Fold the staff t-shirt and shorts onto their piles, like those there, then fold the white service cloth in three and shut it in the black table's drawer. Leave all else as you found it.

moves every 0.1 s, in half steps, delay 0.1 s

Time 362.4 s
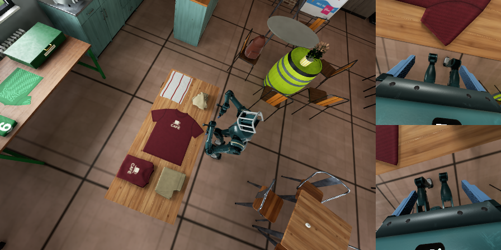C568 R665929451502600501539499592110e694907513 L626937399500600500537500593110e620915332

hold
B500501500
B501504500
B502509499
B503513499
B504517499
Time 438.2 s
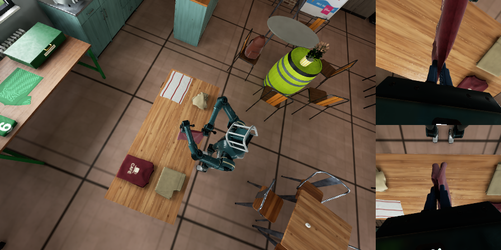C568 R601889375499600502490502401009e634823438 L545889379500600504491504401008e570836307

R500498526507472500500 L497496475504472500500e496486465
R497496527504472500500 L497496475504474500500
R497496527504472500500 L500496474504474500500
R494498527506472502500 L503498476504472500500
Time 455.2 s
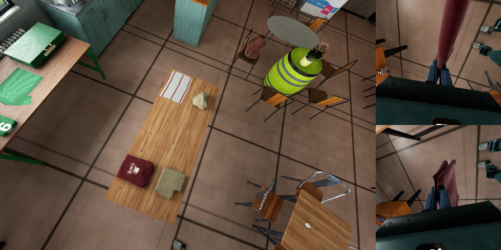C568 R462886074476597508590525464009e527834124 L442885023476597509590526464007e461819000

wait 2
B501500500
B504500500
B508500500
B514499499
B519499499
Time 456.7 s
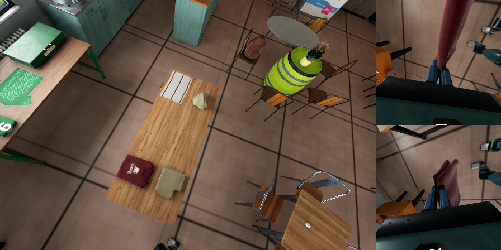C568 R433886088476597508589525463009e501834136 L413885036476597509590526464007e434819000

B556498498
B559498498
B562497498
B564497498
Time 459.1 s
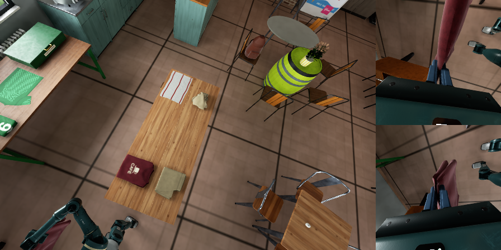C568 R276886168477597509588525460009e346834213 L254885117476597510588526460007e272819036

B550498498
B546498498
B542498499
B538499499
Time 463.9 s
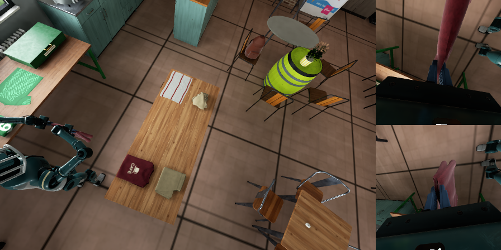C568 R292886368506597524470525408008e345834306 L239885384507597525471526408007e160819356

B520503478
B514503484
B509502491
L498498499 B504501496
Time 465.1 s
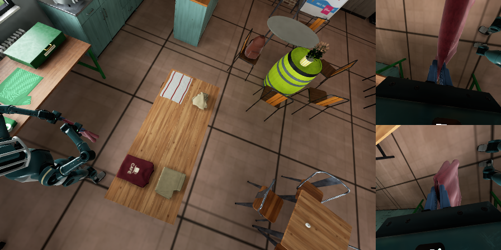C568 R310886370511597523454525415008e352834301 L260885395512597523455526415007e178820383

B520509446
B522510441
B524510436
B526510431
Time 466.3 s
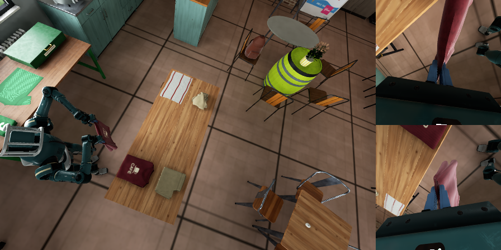C568 R360886340522597512412525460008e352834260 L336885389523597511412526459007e260820429

B531512416
B531512418
B530512419
B529512422
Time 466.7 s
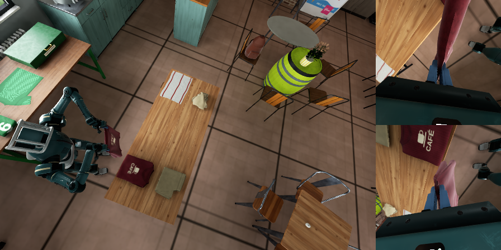C568 R372886320525597506405525483008e345834245 L362885374525597505405526483007e299820431

B528512424
B527511428
B526511431
B524510436
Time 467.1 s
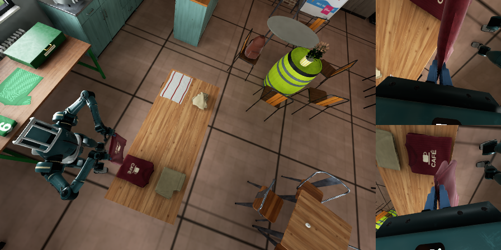C568 R379886300525597500403525505008e335834233 L381885355526597499403526505007e333820425

B522509441
B520508446
B518508451
B515507458
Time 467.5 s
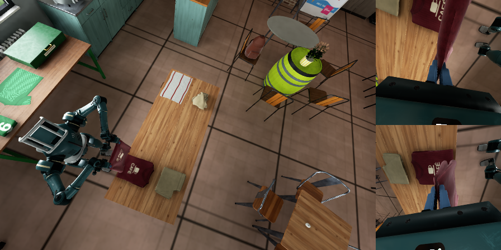C568 R381886284525597496406525522008e326834225 L393885338525597495406526521007e359820415

B513506464
B511505470
B509504476
B506503483
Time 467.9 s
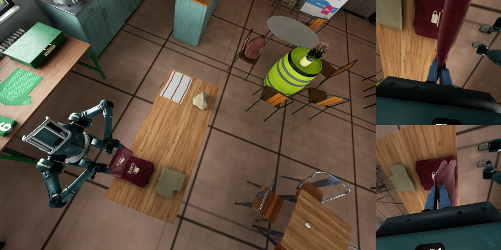C568 R381886274524597493409525532008e319834221 L398885327525597492409526531007e374820406

B503502490
hold
hold
hold
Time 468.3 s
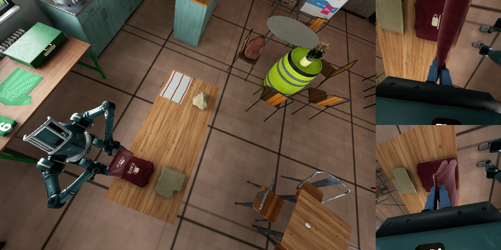C568 R381886272524597492409525534008e317834221 L399885324524597492409526533007e378820403

hold
hold
hold
hold
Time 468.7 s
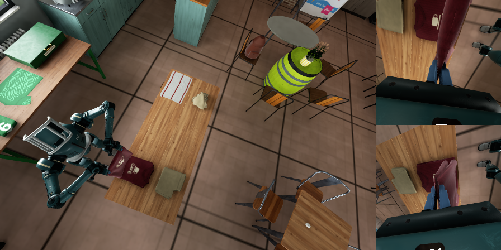C568 R381886272524597492409525534008e317834221 L399885324524597492409526533007e378820403

hold
hold
hold
hold
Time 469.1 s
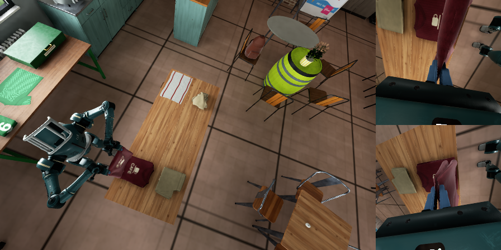C568 R381886272524597492409525534008e317834221 L399885324524597492409526533007e378820403

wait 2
B501500500
B511499500
B526498500
B539498499
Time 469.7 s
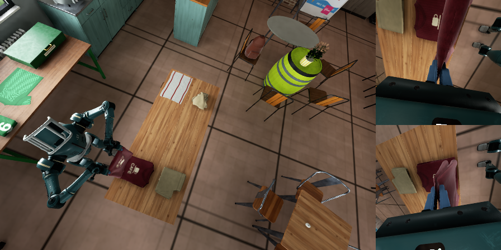C568 R381886272524597492409525534008e319834220 L400885324525597491409526533007e379820402

B543498499
B535498499
B518499500
hold
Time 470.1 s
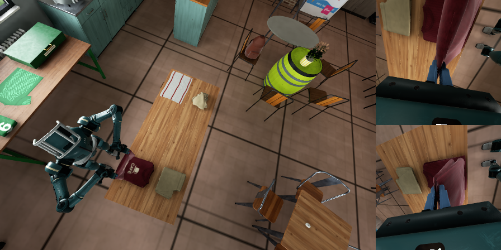C568 R398887264523597493409524534008e333834213 L417886316524597492409525534007e395820395

hold
hold
hold
hold
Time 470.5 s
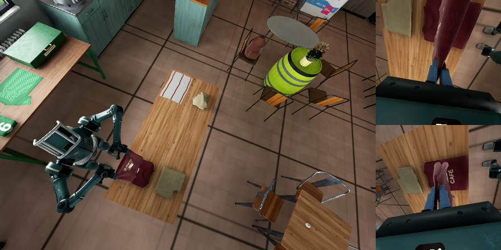C568 R398886264524597492409525534008e334834213 L416885317525597491409526534007e395820395

hold
hold
hold
hold
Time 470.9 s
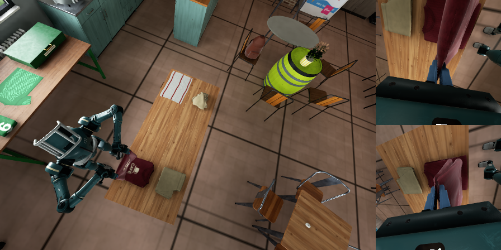C568 R398886264524597492409525534008e334834213 L416885316524597491409526534007e395820395

hold
R504500498 L504500498
R510500495 L509500496
R517500492499500497500 L517500492499500497500
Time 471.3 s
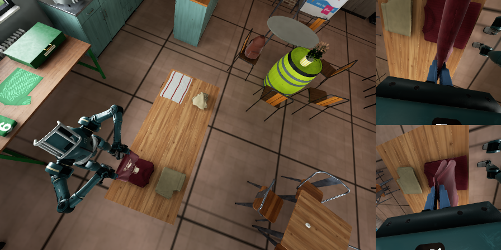C568 R398886264524597492409525534008e334834213 L417885316524597491409526534007e396820395

R524500489499500494500 L523498491499500494500
R529500488499502494500 L529498488499500494500
R533498485499502494500 L535500486498500496500
R542498482497500493500 L541502484497502493500
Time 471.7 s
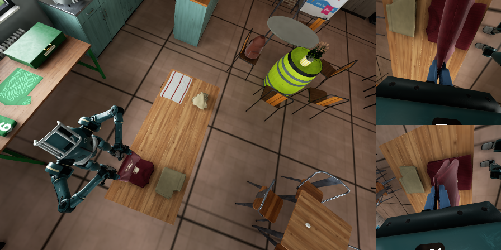C568 R403886262526596492410528534008e335835213 L422885314527596491410529533007e397820393

R546500480497500493500 L545500481497502493500
R548500481497502493500 L546500480497500493500e504502479
R546498480498502492500 L546500480498500492500
R546498480498500492500 L548498481498500492500
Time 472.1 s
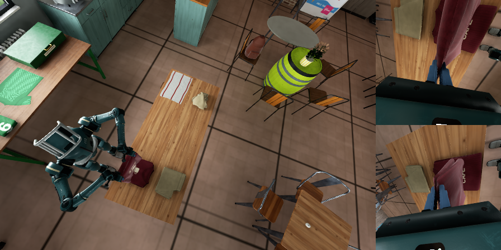C568 R413886258530595490411532534008e338836215 L431886310531595489411533533007e398822389

R546500480497500493500 L548500481495500492500
R548502481497500493500 L550502482495500492500
R548500481498500492500 L548500481498500492500
R546498480498502492500 L546500480498500492500
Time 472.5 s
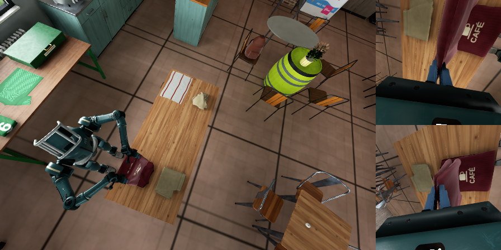C568 R423886253535593488413537533008e342838217 L442886306536592487413538531007e400825385

R547500478496502491500 L546500480495500492500e505506477
R551502480496500491500 L550502482496500491500
R552502481496500491500 L554502482496500491500
R553504479496500491500 L555504481496500491500
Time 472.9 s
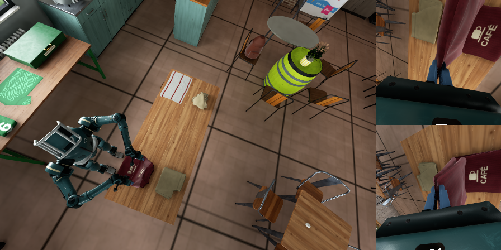C568 R434886249540591486415542532008e345839220 L452886302541590485415544530007e402827379

R553506479496500491500 L555506481496500491500
R552508481498500489500 L551508480498502489500
R547510482498502489500 L547508482498502489500
R538512484496502491500 L539512487496500491500e503512481
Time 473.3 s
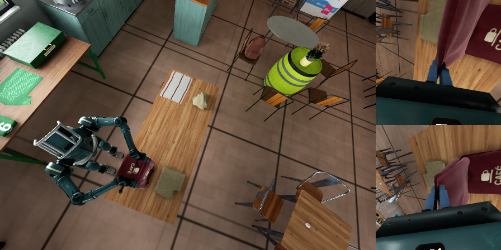C568 R445888245546588485418548531008e350842224 L464887297546587483418549530007e404832373

R531514489496500491500 L533516490496500491500
R521522492496500491500 L521522492495500492500
R515528495 L515528495497500493500
R511530498498500496500 L511530498
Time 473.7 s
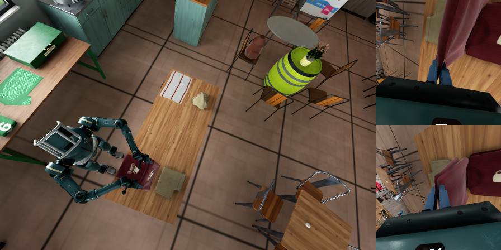C568 R452891242551584482422554531008e353845226 L471891295551584481421555529007e404835370

R509528496 L507528497499500497500
R504522498499500497500 L504522498499500497500
R501516498 L503516499
hold
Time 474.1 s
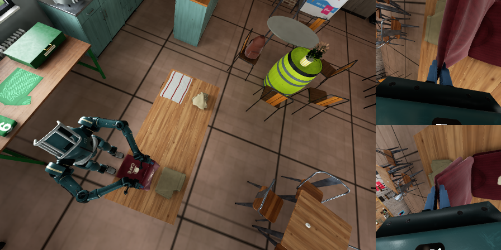C568 R454897241552583481422556530008e354849227 L473897294553582481423557528007e405838369

R500502500 L500502500
hold
hold
hold
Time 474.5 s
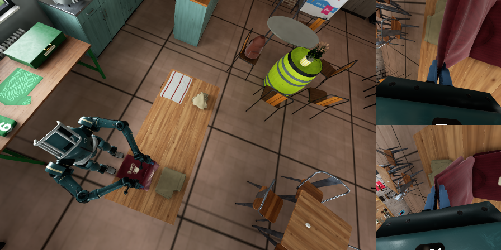C568 R454898241553583482423556530008e354849226 L473898294553582480423557528007e406839369

hold
hold
hold
hold
